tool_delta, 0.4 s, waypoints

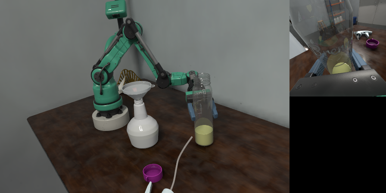R 131 357 669, 1 34 -94, -100 1 -1, 55. Camera 463, -5 38 92, 99 13 0

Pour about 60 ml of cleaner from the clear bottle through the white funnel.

R544509473503496515490
